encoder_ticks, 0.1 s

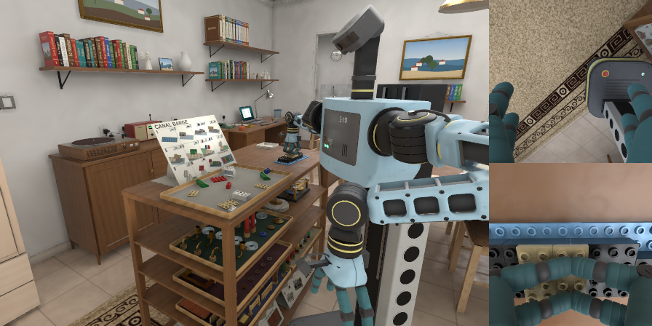R joints -59 33 90 84 -119 103 -104, -24 -701 25, 0 -1 -100, -79 -61 1, 0, tips 19 -4 107, 19 5 107, -19 5 107, -19 -5 106. L joints 73 100 -94 137 -103 74 -51, 283 344 -2, 0 0 -100, 0 -100 0, 112, tips 19 66 131, 19 -66 131, -19 -66 131, -19 66 131. Torso joints 669. Base. Camera 544 734 421, -19 -94 -27, -98 20 -2
1378,2427,3069,3004,693,3221,867,0,19,-4,107,19,5,107,-19,5,107,-19,-5,106,2877,3188,978,3610,875,2889,1465,112,19,66,131,19,-66,131,-19,-66,131,-19,66,131,669,0,0,2048

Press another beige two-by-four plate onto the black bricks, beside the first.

1387,2427,3049,2986,688,3202,860,0,19,5,100,19,-9,95,-19,-10,95,-19,9,96,2880,3186,982,3616,876,2897,1473,112,19,66,131,19,-66,131,-19,-66,131,-19,66,131,668,0,0,2048
